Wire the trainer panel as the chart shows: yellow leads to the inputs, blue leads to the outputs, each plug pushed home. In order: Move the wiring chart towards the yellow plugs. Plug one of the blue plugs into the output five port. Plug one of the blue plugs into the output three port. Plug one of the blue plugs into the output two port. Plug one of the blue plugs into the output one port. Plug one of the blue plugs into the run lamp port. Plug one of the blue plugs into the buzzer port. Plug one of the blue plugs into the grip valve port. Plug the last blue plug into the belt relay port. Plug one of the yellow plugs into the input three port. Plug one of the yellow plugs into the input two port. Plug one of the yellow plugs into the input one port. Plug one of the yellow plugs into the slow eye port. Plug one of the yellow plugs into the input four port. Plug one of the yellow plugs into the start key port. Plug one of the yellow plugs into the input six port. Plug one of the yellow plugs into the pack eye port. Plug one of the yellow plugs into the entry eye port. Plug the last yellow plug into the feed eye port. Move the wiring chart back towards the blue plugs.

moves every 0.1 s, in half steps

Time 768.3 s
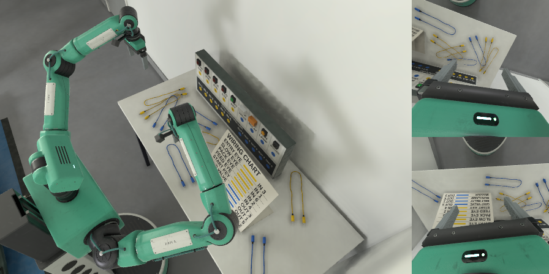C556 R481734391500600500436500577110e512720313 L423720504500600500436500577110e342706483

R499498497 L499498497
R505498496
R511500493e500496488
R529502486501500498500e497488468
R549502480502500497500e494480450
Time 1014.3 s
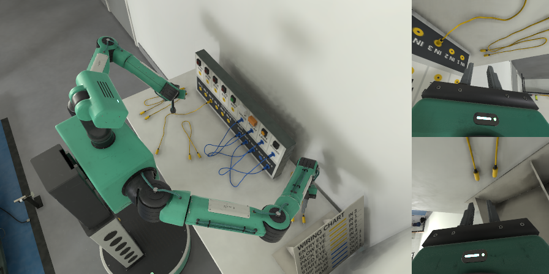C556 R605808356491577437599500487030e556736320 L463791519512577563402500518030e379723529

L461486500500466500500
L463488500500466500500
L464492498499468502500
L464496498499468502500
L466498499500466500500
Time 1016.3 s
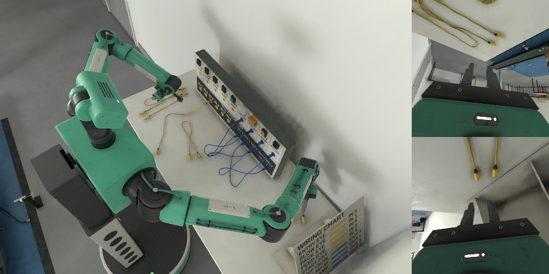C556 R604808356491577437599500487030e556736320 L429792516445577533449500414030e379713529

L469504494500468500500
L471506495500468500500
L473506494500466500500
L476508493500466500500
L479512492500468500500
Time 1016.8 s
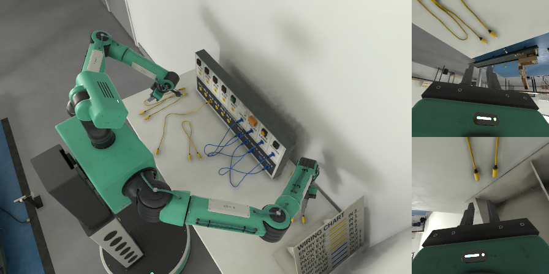C556 R604808356491577437599500487030e556736320 L422794515437577515477500403030e373716529

L482514492500468500500e493504500
Re499506506 L486516492500468500500
L486516492500468500500
L484518491500468500500
L486514492500466500500
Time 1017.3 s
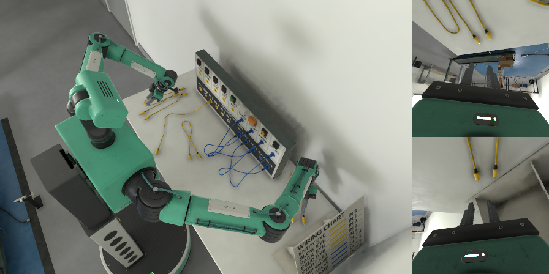C556 R604808356491577437599500487030e555737320 L418799513436576496506500400030e370718529

L486516492500466500500
L486518492500468500500
L488516493501468498500
L488516493501468498500
L488516493498468499500
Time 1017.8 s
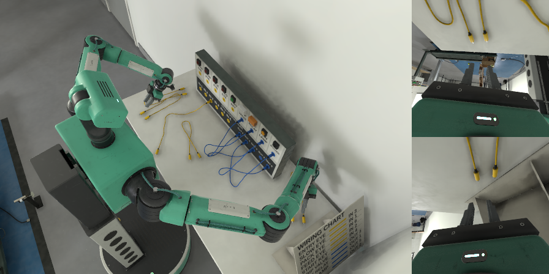C556 R604808356491577437599500487030e555737320 L415803511440577477536501407030e364722529

L488516493498468499500
L488516493500468500500
L491514492500472500500
L491512495500476500500
L495508497500482500500
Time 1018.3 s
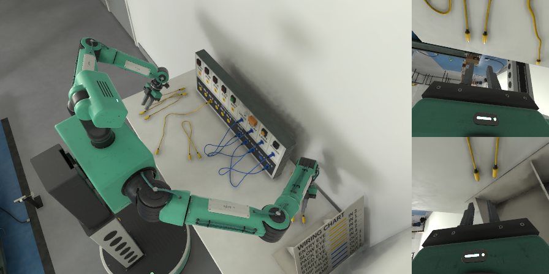C556 R604808356491577437599500487030e555737320 L413807510448576462558500419030e358724528

L496504495500488500500
hold
hold
hold
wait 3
L499500497
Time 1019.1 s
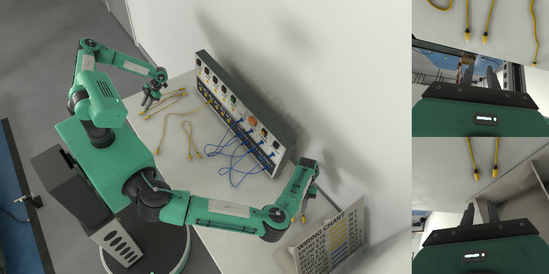C556 R604808356491577437599500487030e555737320 L413808509450576459564500423030e357724527

hold
hold
hold
L498506499
L499516497
L501532498500498500500
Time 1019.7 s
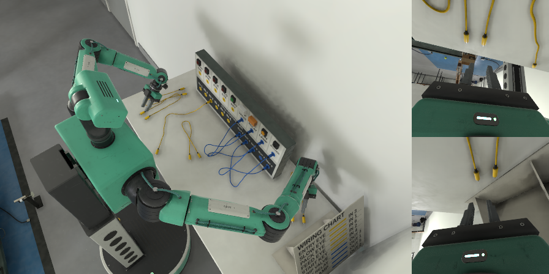C556 R604808356491577437599500487030e555737320 L413811509450576459564500423030e357725527

L500544500501496498503
L500552500501494498500
L501554498500496500496
L501554498500496500500
L500548500
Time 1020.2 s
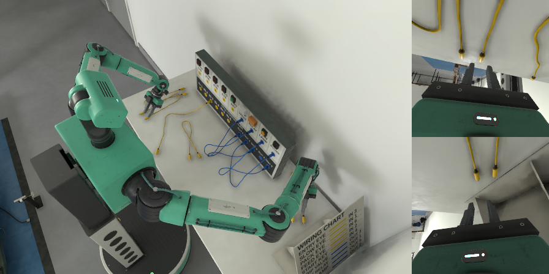C556 R604808356491577437599500487030e555737320 L413825509452576457567500426029e362731528

L498536499
L498522499
L498510499
L498502499
hold
hold
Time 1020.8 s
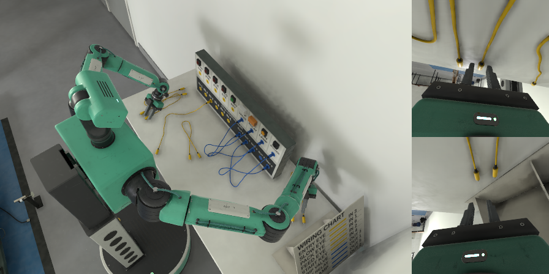C556 R604808356491577437599500487030e555737320 L413830509452577457567500426029e363733528

hold
L498500499
L498502499
L498504499
hold
L500502500
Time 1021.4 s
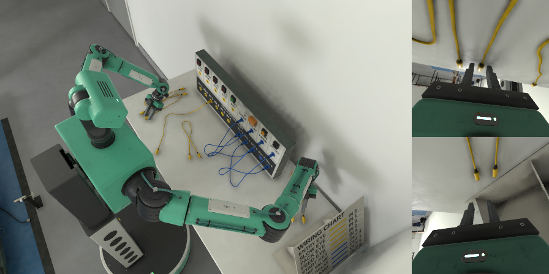C556 R604808356491577437599500487030e555737320 L413830509452577457567500426029e364734528

L500502500
L498502499
L498502499
L498504499
L498498499
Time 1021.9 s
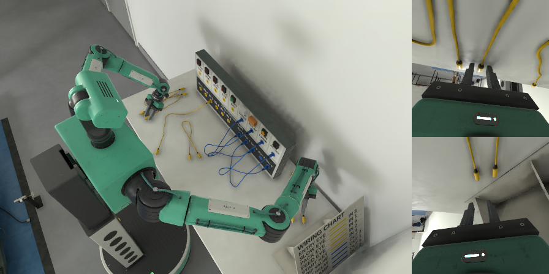C556 R604808356491577437599500487030e555737320 L413831509452576457567500426029e364734528

hold
hold
hold
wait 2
L498498499500500500494
hold
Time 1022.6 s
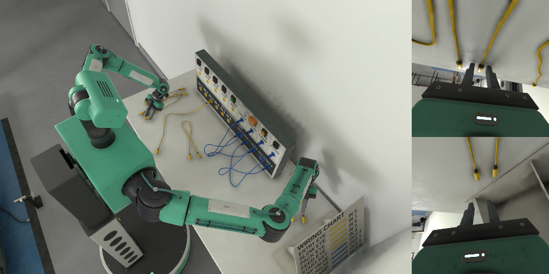C556 R604808356491577437599500487030e555737320 L413831509452576457567500426023e364734528

hold
hold
L498498499500500500477
hold
hold
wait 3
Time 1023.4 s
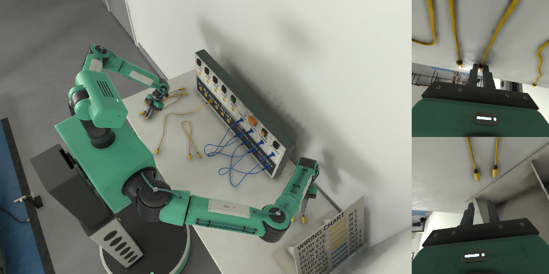C556 R604808356491577437599500487030e555737320 L413831509452576457567500426013e364734528

L498490499
L497482498
L498466499
L499452497
L499442497500506500500
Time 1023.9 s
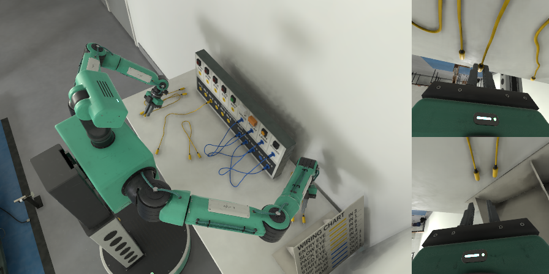C556 R604808356491577437599500487030e555737320 L413823509452577457567500426013e361731528

L500438496500512500500
L501440494499518502500
L504448493499522502500
L506456490500528500500
L506460490500532500500
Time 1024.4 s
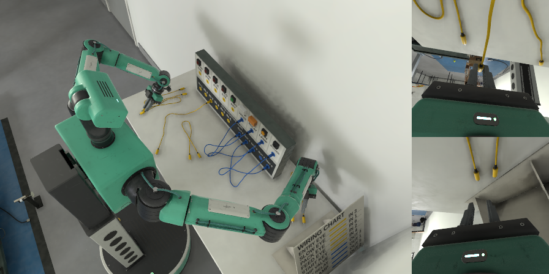C556 R604808356491577437599500487030e555737320 L415809507445577468550500414013e360726528

L506462490500532500500e528484504
L506464490500532500500
L507464488500534500500
L507464488500532500500
L506464490500532500500
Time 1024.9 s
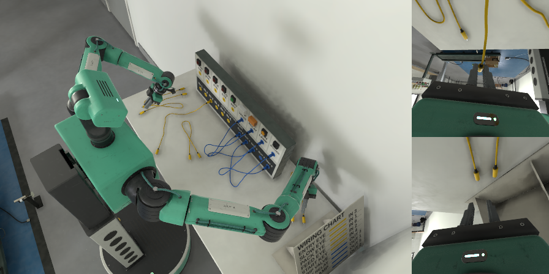C556 R604808356491577437599500487030e555736320 L417800505438577485523500403013e366722529

L506464490500532500500
Re502502508 L506464490500534500500e527480502
L509464489500534500500e531468502
L508462491500532500500e532460500
L508462491500532500500
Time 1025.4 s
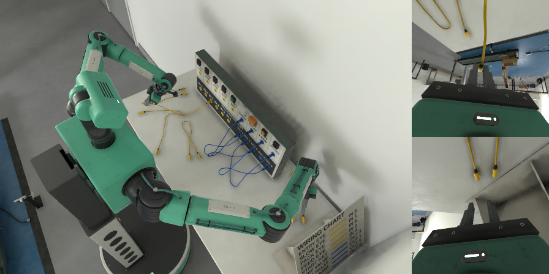C556 R605808356491577437599500487030e556737320 L419790502436577505492500400013e371716529

L509464492500532500500
L509468492500532500500e532468497
L513472494500532500500e537456496
L515476497500532500500
L518480501500534500500
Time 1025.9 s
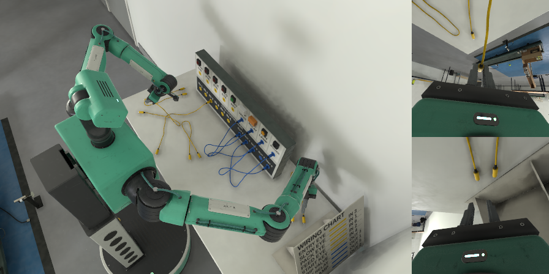C556 R604808356491577437599500487030e555736320 L423783501441577524463500407013e378707529

L520484505500534500500
L524486507500532500500
L524488507500532500500
L524490507500532500500e524484495
L524490507500534500500
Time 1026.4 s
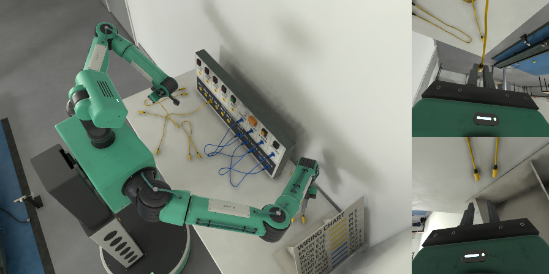C556 R604808356491577437599500487030e555736320 L430780503450577540437500423013e384704528

L524488507500534500500
L524488507501532498500
L526488508501532498500
L525488505500534500500
L525490505500534500500
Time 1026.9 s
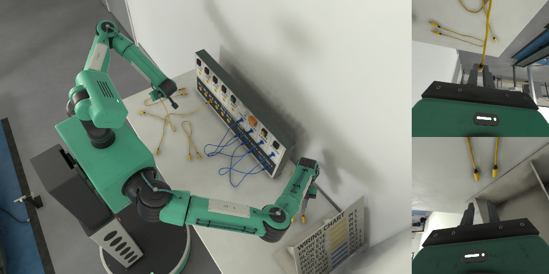C556 R604808356491577437599500487030e556736320 L436777505463577553418500443013e386701527

L525490505500532500500
L525490505500532500500
L525490505500532500500
L525490505501534498500
L526488503499534497500e495486497
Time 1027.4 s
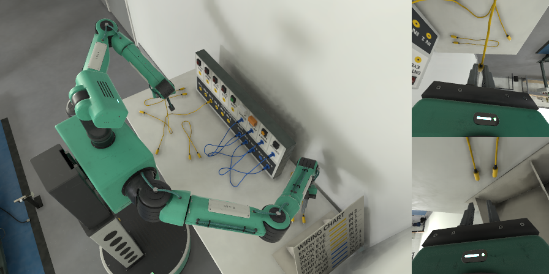C556 R604808356491577437599500487030e555736320 L444775506483577562404500473013e386698526

L525494505498532499500
L527500509500532500500
L527510513500532500500e488516505
L528518516500534500500
L527530520500534500500
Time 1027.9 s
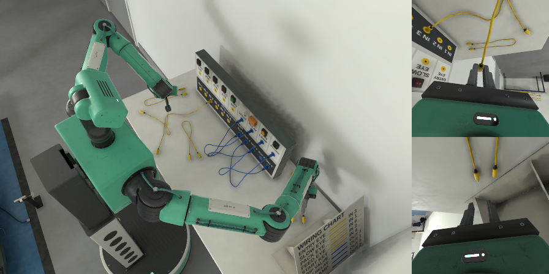C556 R604808356491577437599500487030e555736320 L452777510502577564400499503013e383699527

L528536523501534498500
L530538524499532497500
L528540523498532499500
L529540521500534500500e481532505
L529538521501534498500e475542507
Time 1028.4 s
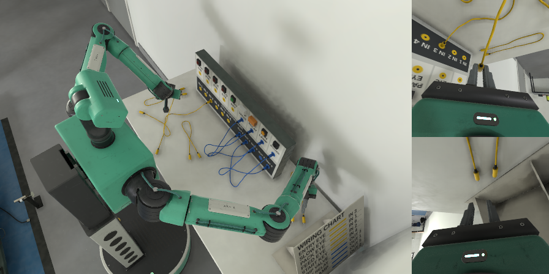C556 R604808356491577437599500487030e555736320 L461788516521577561406499533013e379705528

L529538521501532498500
L529538521500532500500
L529538521498534499500e481530501
L530536520498534499500
L529536521499534497500e478536501
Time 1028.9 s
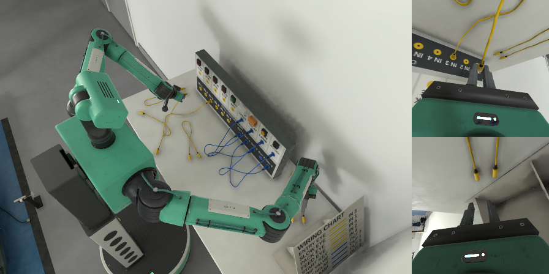C556 R604808356491577437599500487030e556737320 L469799522538577551420500560013e374713529

L529536521501532498500e483540502
L527540520500532500500
L529538521500532500500e495528501
L534536524498530499500e503528502
L538540526498526499500
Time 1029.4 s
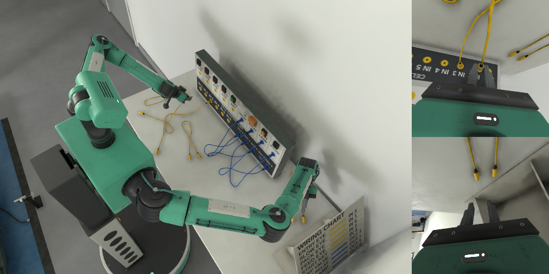C556 R604808356491577437599500487030e556736320 L478810528551577538440500580013e371721529

L544538528501518498500
L548534530501512498500
L547526527500506500500
L539518525
L527510518
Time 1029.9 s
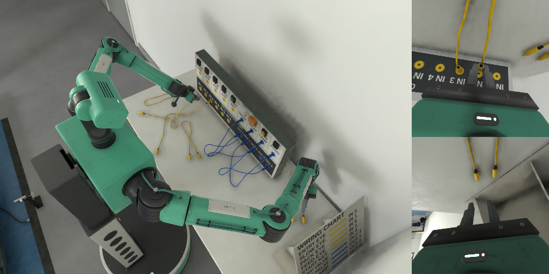C556 R604808356491577437599500487030e556737320 L490817536554577534446500584013e381724529

L516504512
L506498506
hold
hold
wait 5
L500498500
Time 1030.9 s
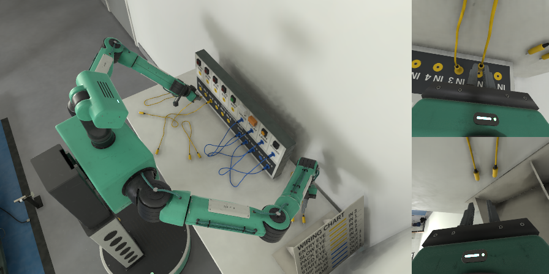C556 R604808356491577437599500487030e555737320 L491818537554577534446500584013e384725529

L504498505
L506498506
L505500507
L505500507
L508498507
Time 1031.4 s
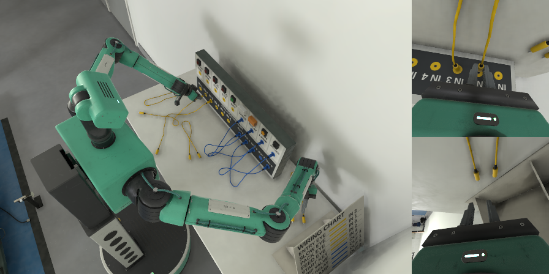C556 R604808356491577437599500487030e556737320 L493818539554577534446500584013e385725529

L508498507
L508498507
L507498504
L506498501
L503498502
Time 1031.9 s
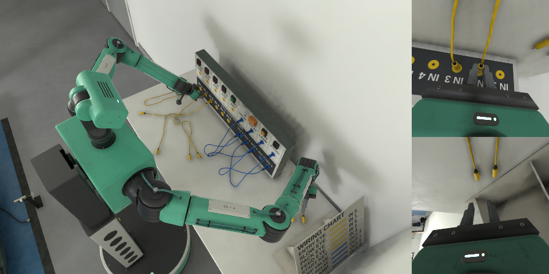C556 R604808356491577437599500487030e556737320 L496818540554577534446500584013e388724529

L502498501
L502498501
L502500501
L503500502
L503498502
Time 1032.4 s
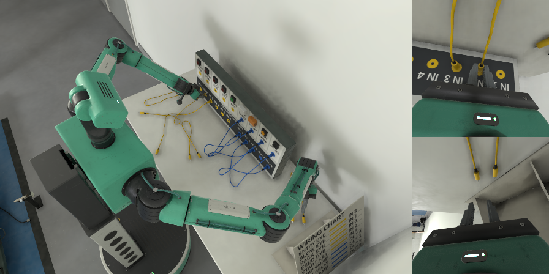C556 R604808356491577437599500487030e556737320 L496818541554577535446500584013e389725529

L505498503
L505500503
L505500503
L506500506
L508500507
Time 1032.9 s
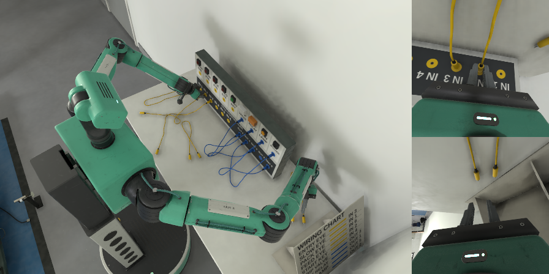C556 R604808356491577437599500487030e556737320 L497818541554577534446500584013e389724529

L508500507
L508500507
L509500508
L510500506
L509500505
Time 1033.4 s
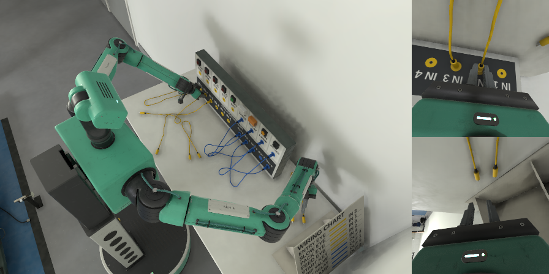C556 R604808356491577437599500487030e556737320 L498818542553577534446500584013e390724528

L509500505
L510500506
L512500507
L513500510
L500500500501500498500
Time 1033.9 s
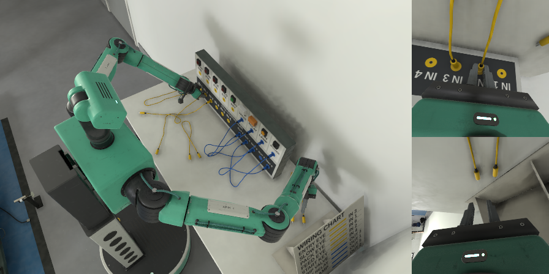C556 R604808356491577437599500487030e556737320 L498818542553578534446500584013e391724528

hold
hold
hold
hold
hold
L499500497
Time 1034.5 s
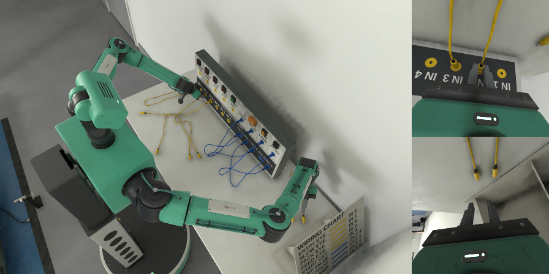C556 R604808356491577437599500487030e556737320 L498818542553577535446500584013e390724529

L498500496
hold
hold
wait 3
L497500498500502500514
hold
